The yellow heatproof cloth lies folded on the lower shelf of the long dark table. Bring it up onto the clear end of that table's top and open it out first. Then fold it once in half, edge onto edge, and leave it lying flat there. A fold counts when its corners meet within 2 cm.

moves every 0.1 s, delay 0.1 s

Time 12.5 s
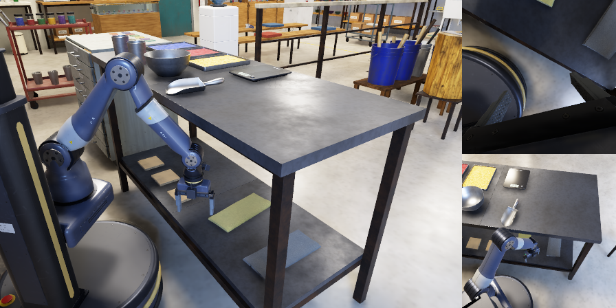C528 R464691499500600500598500482110e418561501

hold
R500501500
R500506500e500507500
R500513500e499514500
R499519500e499520500
R500524500e501523500
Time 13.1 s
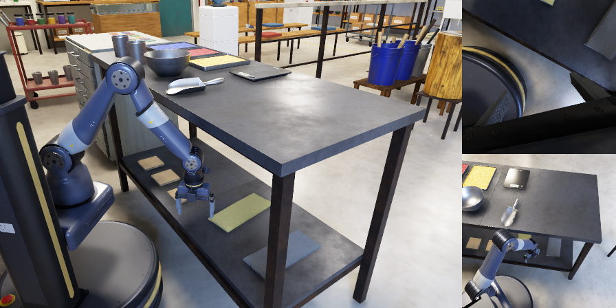C528 R464696499500600500598500482110e419567501

R500527500e503525500
R500525500e503524500
R500521500e501521500
R500518501e499519500
R499519501e499520500
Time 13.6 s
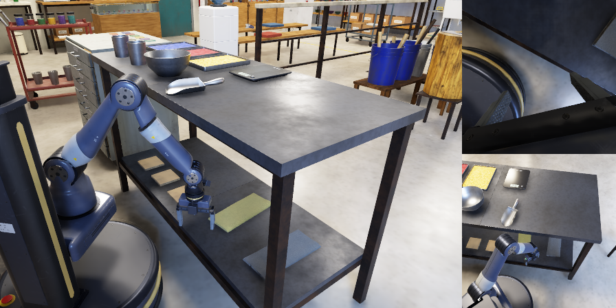C528 R464709499500600500598500482110e420579501

R499521500e500521500
R500520500e500521500
R500519500e500520500
R500519500e500519500
R499519500e500520500
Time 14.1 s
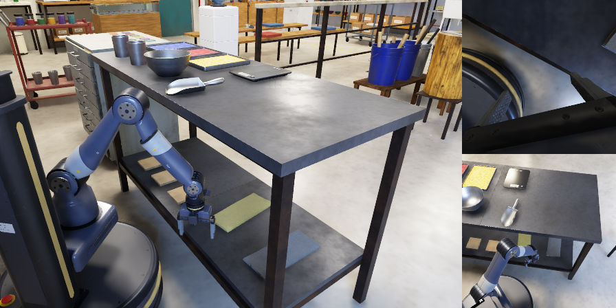C528 R464721499500600500598500482110e420591501

R499518500e499519500
R500515500e497518500
R500510500e496513500
hold
hold
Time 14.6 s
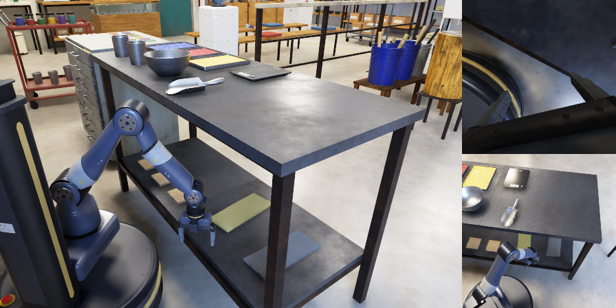C528 R464727499500600500598500482110e418598501

hold
hold
hold
R503500506500497500462
R506500513500494500500
